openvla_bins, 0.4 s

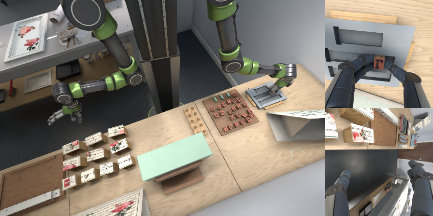R -553 77 828, -61 64 47, -64 -5 -77, 126, tips 0 -75 146, 12 74 147, -12 74 147. L 768 -118 1002, 5 45 89, 94 -32 11, 18, tips 0 18 145, 12 -17 146, -12 -17 146. Base. Camera 1799, -10 -45 -89

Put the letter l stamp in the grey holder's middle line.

128 128 128 128 128 128 255 128 128 128 128 128 128 128 128 128 128 128 128 128 128 128 47 128 134 129 128 122 129 128 122 129 128 128 128
